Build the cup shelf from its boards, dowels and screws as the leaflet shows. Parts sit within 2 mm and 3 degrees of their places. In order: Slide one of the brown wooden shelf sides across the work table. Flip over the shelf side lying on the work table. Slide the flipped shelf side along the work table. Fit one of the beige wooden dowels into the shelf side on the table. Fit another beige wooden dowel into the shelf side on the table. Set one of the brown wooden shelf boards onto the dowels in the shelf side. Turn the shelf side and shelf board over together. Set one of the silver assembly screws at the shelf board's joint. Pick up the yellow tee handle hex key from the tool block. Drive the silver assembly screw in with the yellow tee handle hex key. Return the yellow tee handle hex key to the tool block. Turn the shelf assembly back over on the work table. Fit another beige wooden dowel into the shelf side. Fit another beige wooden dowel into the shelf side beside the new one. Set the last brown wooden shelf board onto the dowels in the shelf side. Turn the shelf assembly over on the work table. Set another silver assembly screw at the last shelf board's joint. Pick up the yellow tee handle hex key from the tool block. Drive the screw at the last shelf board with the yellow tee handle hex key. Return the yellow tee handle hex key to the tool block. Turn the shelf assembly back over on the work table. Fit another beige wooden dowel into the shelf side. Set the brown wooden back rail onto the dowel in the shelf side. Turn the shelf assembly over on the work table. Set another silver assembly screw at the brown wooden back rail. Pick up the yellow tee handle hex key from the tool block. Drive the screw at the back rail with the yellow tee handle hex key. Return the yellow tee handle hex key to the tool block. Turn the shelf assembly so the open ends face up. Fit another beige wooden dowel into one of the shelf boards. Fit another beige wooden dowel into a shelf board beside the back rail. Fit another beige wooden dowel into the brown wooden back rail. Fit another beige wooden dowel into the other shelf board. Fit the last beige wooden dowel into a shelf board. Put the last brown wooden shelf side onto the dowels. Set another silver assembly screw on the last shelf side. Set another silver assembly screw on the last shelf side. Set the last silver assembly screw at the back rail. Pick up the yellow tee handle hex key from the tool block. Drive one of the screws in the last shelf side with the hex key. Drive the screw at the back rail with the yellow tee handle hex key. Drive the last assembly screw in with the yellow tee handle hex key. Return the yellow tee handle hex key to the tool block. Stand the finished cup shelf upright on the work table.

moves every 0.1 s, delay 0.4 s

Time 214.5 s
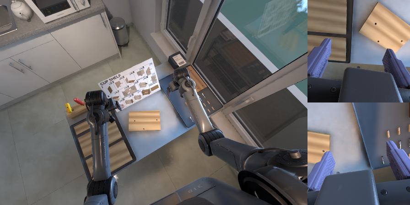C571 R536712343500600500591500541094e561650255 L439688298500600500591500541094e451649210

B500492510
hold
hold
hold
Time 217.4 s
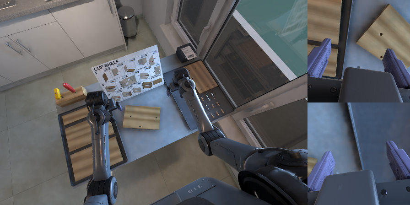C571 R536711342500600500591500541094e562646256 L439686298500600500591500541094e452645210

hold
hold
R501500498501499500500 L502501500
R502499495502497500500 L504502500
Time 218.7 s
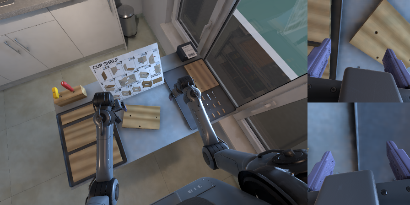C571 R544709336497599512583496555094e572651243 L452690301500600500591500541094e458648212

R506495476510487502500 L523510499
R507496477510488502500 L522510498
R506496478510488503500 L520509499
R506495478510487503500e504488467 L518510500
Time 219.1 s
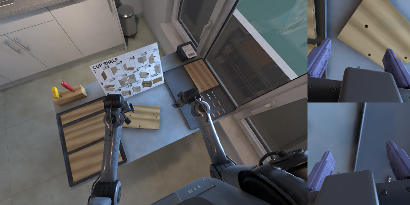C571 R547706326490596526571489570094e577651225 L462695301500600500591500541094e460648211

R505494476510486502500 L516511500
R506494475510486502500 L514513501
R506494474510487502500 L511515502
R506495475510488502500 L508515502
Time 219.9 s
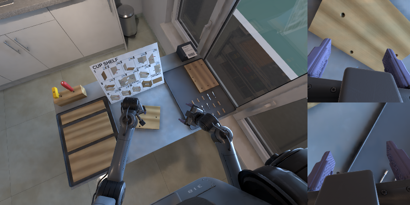C571 R552701304469583546540467586094e587639194 L478705301500600500591500540094e464648211

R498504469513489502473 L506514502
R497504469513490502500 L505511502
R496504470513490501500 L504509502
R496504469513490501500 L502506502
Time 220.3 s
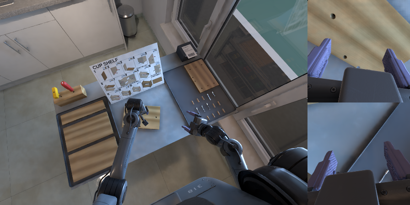C571 R554700292457574553525453585078e593629183 L482712302500600500591500541094e466647213

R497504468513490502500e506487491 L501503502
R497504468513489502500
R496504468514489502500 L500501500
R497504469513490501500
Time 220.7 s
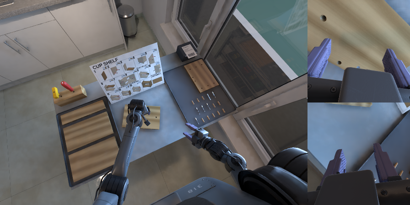C571 R553702279447561558512437577051e596620174 L484717303500600500591500540094e467646215

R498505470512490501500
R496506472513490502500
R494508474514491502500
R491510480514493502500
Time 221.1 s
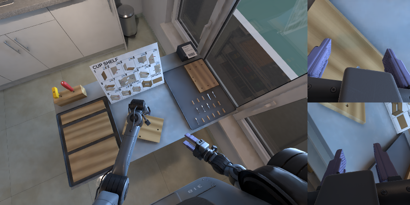C571 R551704264436547560503423563051e600615172 L484718303500600500591500540094e468646216

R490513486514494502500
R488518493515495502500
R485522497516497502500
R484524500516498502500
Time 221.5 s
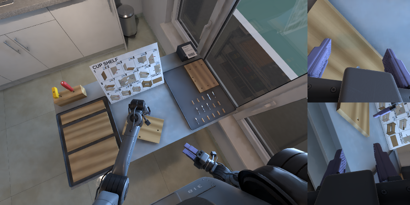C571 R549706252426534559496411546051e606615175 L484718303500600500591500540094e468646216

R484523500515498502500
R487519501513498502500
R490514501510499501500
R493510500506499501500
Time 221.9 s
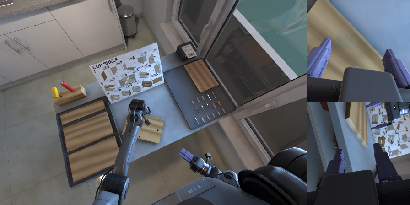C571 R544714248421517559497403524051e608625185 L484718303500600500591500540094e467646216

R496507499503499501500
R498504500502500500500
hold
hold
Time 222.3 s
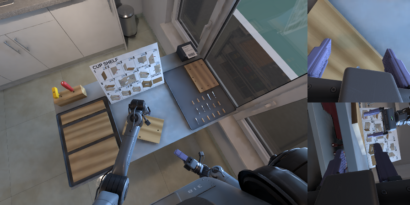C571 R538723248420502560499400503051e605637201 L484718303500600500591500540094e468646216

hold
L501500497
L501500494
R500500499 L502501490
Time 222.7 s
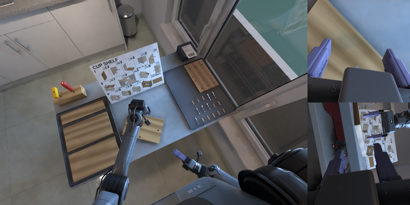C571 R537725248419500559500400499051e603640205 L484718303500600500591500540094e468646216

L503501487
L504502482
L504502479
L504503477
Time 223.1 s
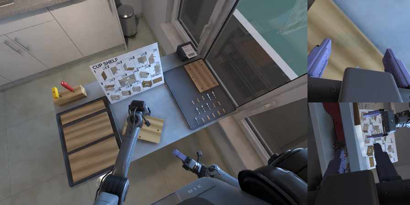C571 R537725248419500559500400500051e603640205 L484718301500600500591500540094e467646215

L504503479
L503504483
L502505487
L501505491
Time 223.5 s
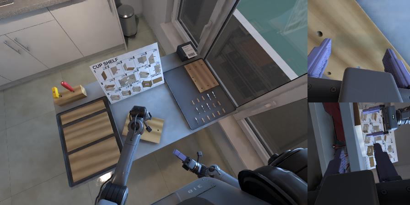C571 R537725248419500559500400500051e603639205 L486719293500600500591500541094e466649207

L501504495
L500503499
L500502500
hold
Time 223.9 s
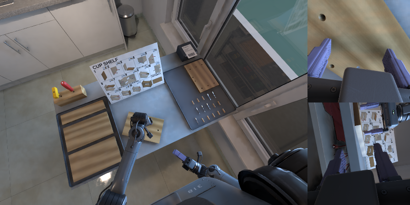C571 R537725248419500559500400500051e603640205 L487721286500600500591500540094e465650200

hold
L500501500
hold
L500501500
L500502500
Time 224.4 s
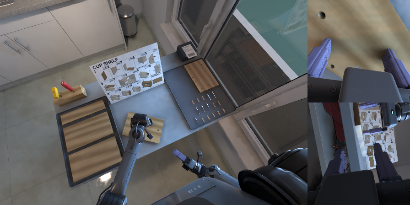C571 R537725248419500559500400500051e603640205 L487722285500600500591500540094e465650199

hold
L500500500
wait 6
L500503500
L500505500
L500507500
hold
L500506499
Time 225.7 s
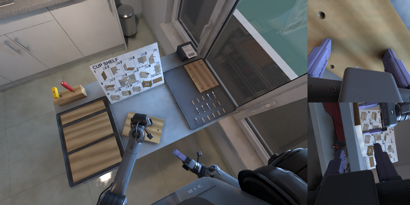C571 R537724248419500559500400500051e603639205 L487722285500600500591500540094e465650199

L502505497
L504505495
L507505492
L510506488
L511506486
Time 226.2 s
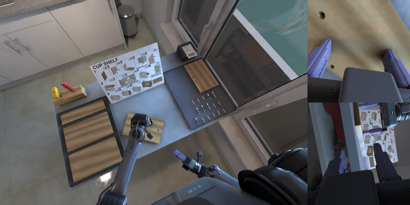C571 R537725248419500559500400500051e603640205 L487722285500600500591500540094e465650199

L511506485
L511506485
L511506485
L512506484
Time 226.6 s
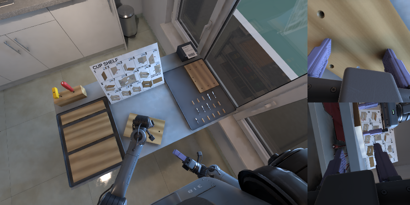C571 R537725248419500559500400500051e603640205 L490722283500600501591500541094e465651198

L512506484
L511506485
L511506485
L511506485
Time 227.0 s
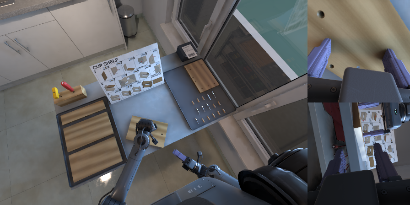C571 R537725248419500559500400499051e603640205 L495722278500600501591500541094e465651194

L511506485
L511506485
L512506484
L512506484
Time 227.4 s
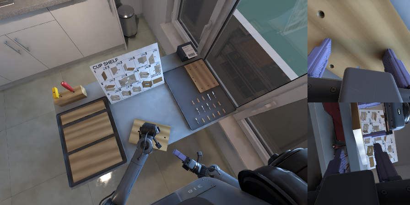C571 R537725248419500559500400499051e603640205 L499722273500600501591500541094e465651191

L511506485
L510506485
L509506487
L507506489
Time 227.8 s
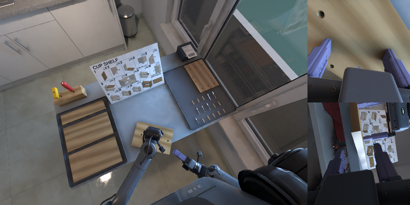C571 R537725248419500559500400499051e603640205 L504722268500600501591500541094e464651189

L505506492
L504506493
hold
hold
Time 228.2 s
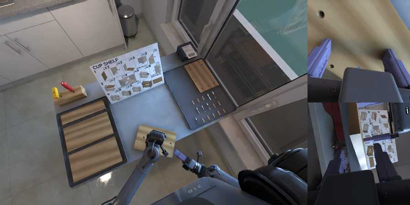C571 R537725248419500559500400500051e603640205 L508722264500600501591500541094e463651187

hold
hold
hold
Le495500499
hold
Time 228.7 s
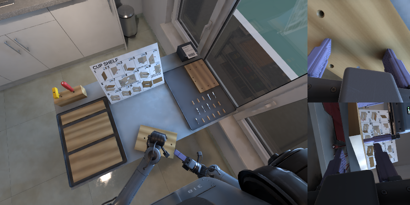C571 R537725248419500559500400499051e603640205 L509722263500600501591500541094e463651187

Le494500501
hold
L499505497
L499503497
L498498497
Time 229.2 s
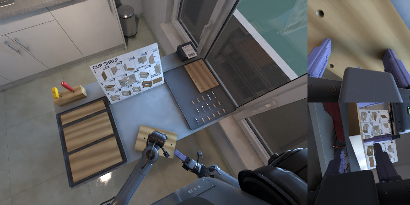C571 R537725248419500559500400500051e603640205 L509722263500600500591500540094e462651187

L496492497
R499500500 L495485499
R498500502 L493482500
R497500503500501500500 L488481499
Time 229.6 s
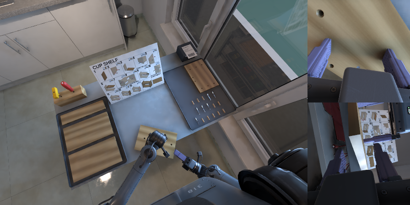C571 R537725248419500559500400499051e603640205 L509722262500600500591500540094e461651187

R495499503 L481481498
R492499504500501500500 L473482495
R490500506500502500500 L468484493e497498479
R489500506500502500500 L464486493
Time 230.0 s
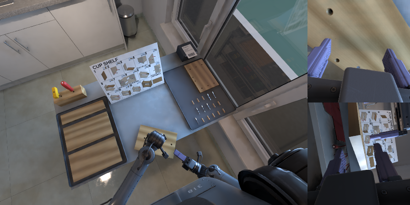C571 R537724248419500559500400500051e603640205 L507716261500600500591500540094e459651185

R490500506500502500500 L461489492
R491500506500502500500 L459490492
R492500505500502500500 L456488492
R494500504 L457487492
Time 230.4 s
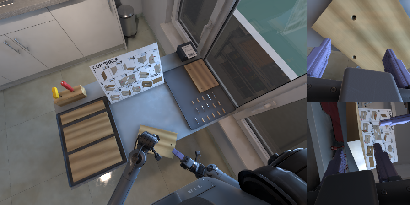C571 R533724250421500561500400500051e601640204 L496708260500600500591499540094e457651177

R496500503 L460488491
L460489491
L458488492
L457487492
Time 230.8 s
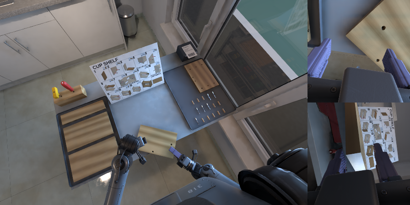C571 R529724253423500563500400499051e597641203 L477703256501600500591499540094e460649167

L458488492
L463490493
L469492494
L477494497
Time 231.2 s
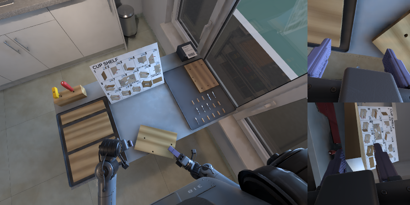C571 R528724253423500564500400500051e597641203 L459697252501600500591499540094e467648162

L485496498
L492497499
L497499500
hold
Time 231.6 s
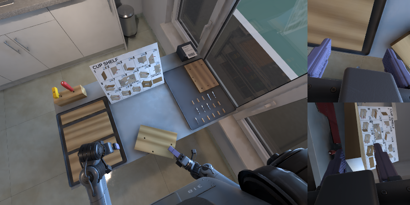C571 R528724253423500564500400499051e597641203 L442693248501600500591499540094e474647164

hold
L500500500
R500500500500501500460
R500500500500501500460
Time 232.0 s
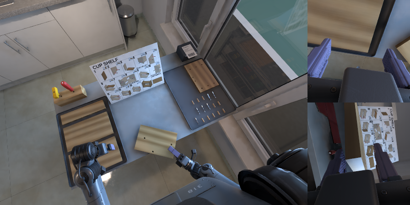C571 R528724253423500564500400499051e597641203 L438691248500600500591500540094e475648166

R499500500500500500460
R500500500
hold
R500500500500500500460
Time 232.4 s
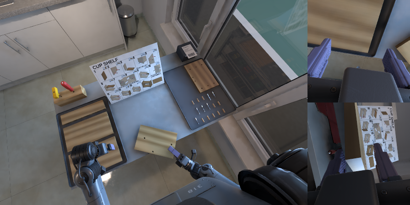C571 R528724253423500564500400499051e597641203 L438691248500600500591500540094e474648166

R500500500500500500471
hold
hold
hold
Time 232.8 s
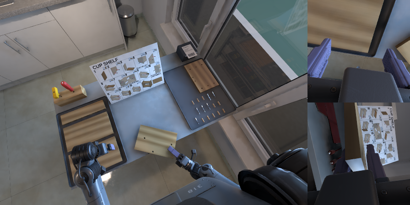C571 R528724253423500564500400499022e597641203 L438691248500600500591500540094e474648166

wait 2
R500499500
R500498500
R500495500
R500493500
R500491499
R499489500
R499488501
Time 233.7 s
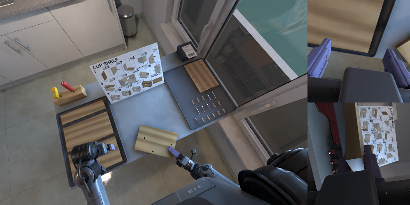C571 R528724253423500564499400500020e597641202 L438691248500600500591500540094e474648166

R500488501
R500490500
R500493500
R500495501
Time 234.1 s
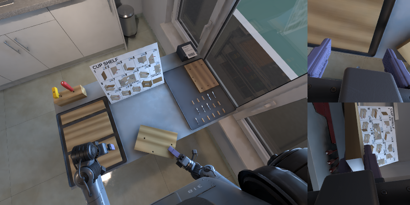C571 R528721253423502564498400500020e598638198 L438691248500600500591500540094e474648166

R500496501501500503500
hold
hold
hold
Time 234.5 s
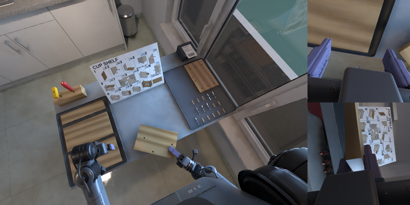C571 R528717253423501564498400500020e599636195 L438691248500600500591500540094e474648166

hold
hold
R500498500502500502500
hold
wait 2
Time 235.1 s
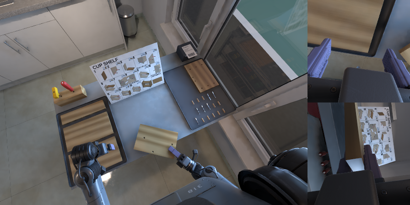C571 R528717253423500564500400500020e600636195 L438691248500600500591500540094e474648166

hold
hold
R499498501
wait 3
R500496500499500503500
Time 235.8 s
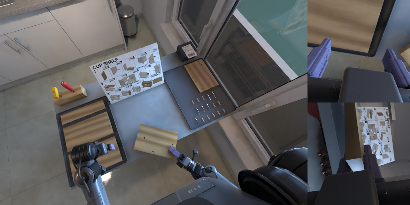C571 R528717253423500564500400499020e600636196 L438691248500600500591500540094e474648166

R501493500497500505500
R501489500494500507500
R500485500491500510500
R501483500489500512500
R501481500488500512500
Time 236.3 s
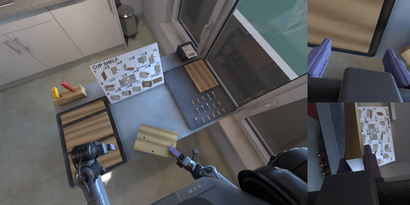C571 R528716253423500564502400501020e600636195 L438691248500600500591500540094e474648166

R502480501488500512500
R501480501487500513500e494490484
R500481501487500514500
R499482500487500514500
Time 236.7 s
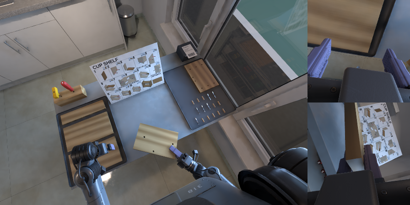C571 R529710253423500564515403518020e600633190 L438691248500600500591500540094e474648166

R499484499487500514500
R499485499487500513500
R498486499487500513500
R497487500487500514500
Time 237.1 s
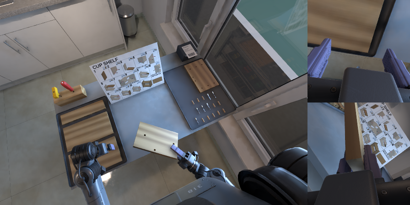C571 R529701253423500564531413538020e598628183 L438691248500600500591500540094e474648166

R497488500488500513500
R497489499488500512500
R498488499488500513500
R499488499488500513500
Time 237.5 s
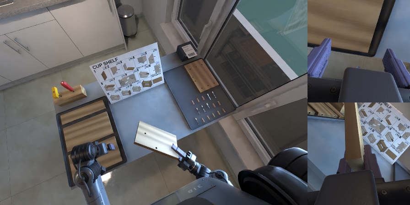C571 R528695253423500564546431556020e595624178 L438691248500600500591500540094e474648166

R498490500487499513500
R498492500487499513500
R499495500487500513500
R500498500487500513500e490500498
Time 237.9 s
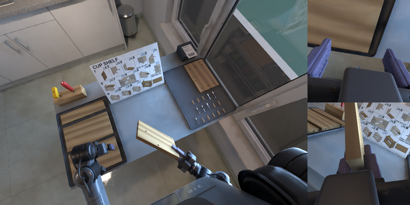C571 R527691252423500564557453568020e592622174 L438691248500600500591500540094e474648166

R500498500487500513500
R499498500487500514500
R499498500488500513500
R500499500488500512500e502499501
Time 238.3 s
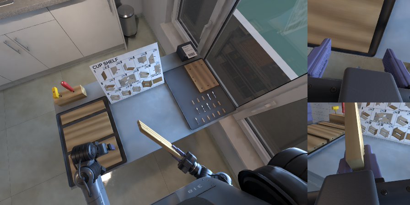C571 R527688252423500564563480575020e589620172 L438691248500600500591500540094e474648166

R500499500488499512500e506499501
R500500500488499513500
R498502500487499513500
R496504499487500513500e501502503
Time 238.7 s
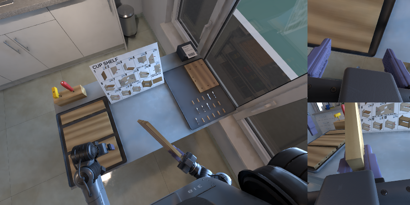C571 R527688252423500564564508576020e585620172 L438691248500600500591500540094e474648166

R495506498487500513500e506503505
R496509498488500513500
R496509498488499513500
R495509498488499512500
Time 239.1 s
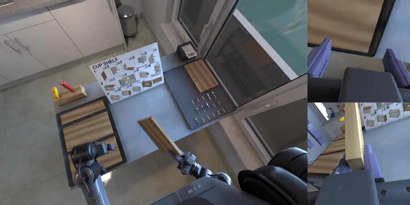C571 R526689252423501564559536572020e585621172 L438691248500600500591500540094e474648166

R494510498488500512500
R494510498488500513500e499507507
R494510499487499513500e504507508
R494512498487499513500
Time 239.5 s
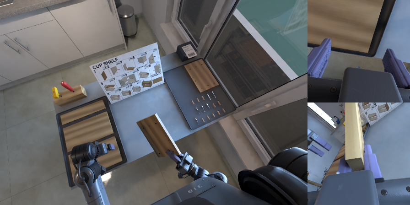C571 R524693251423500563550561561020e586624175 L438691248500600500591500540094e474648166

R495514499487500513500
R495514499487500513500
R496514499487499512500
R498516500488499512500
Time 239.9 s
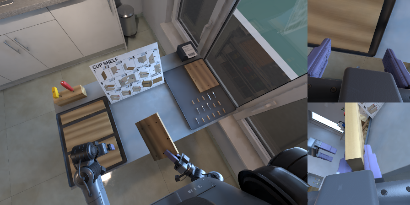C571 R522698250423500563538581546020e585627177 L438691248500600500591500540094e474648166

R498516500488500512500
R497516500488500512500
R497515499489499511500
R498513499491499510500
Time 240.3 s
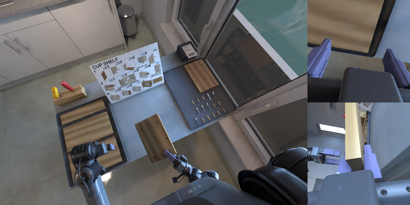C571 R520706249423500563522594526020e583631182 L438691248500600500591500540094e474648166

R498509499494500508500
R498505499496500505500
hold
R500499501501500502500
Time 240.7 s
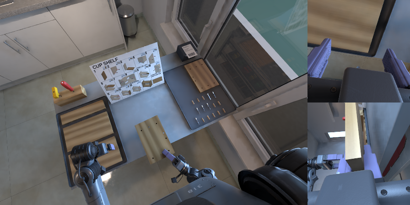C571 R519713249422500563506600507020e583637190 L438691248500600500591500540094e474648166

R500498501
hold
hold
hold
